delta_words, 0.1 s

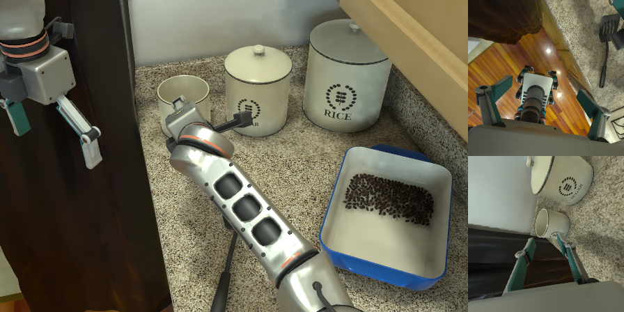R -89 609 787, -16 41 90, 53 81 -27, 54. L -284 532 604, 0 100 0, 86 0 -50, 144. Camera 766, 0 67 74, 100 0 0

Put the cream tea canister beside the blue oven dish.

R right 6 away 50 tipnear 14 tipright 18 L right 0 tipaway 0
